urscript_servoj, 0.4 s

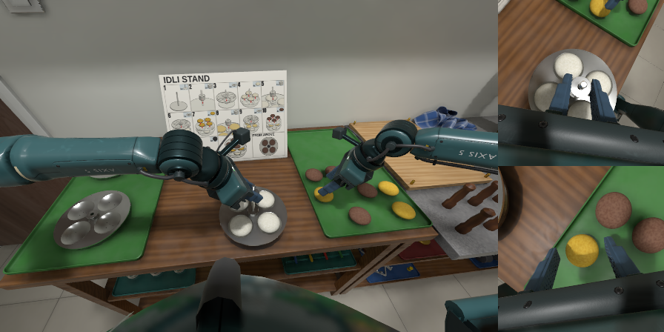R joints 100 71 -115 113 -89 51 -10, 450 -272 61, 26 31 -92, 77 -64 0, 64. L joints 87 31 -94 120 -110 51 25, 392 -49 121, 21 -58 -79, -94 -34 0, 26. Torso joints 325. Base. Camera 111 -9 478, 72 -8 -69, -11 -99 0
servoj([1.7439, 1.2357, -2.0027, 1.9787, -1.5581, 0.8916, -0.1661]) # right
rq_move(107) # right
servoj([1.5179, 0.5372, -1.6368, 2.0961, -1.9225, 0.8971, 0.4392]) # left
rq_move(195) # left
set_torso([0.325])
set_base([0.000, 0.000, 0.0000])

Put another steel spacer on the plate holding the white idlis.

servoj([1.7403, 1.2350, -2.0048, 1.9780, -1.5615, 0.8864, -0.1655]) # right
servoj([1.4284, 0.5312, -1.7103, 2.0692, -2.0619, 0.8309, 0.4608]) # left
rq_move(214) # left
set_torso([0.327])
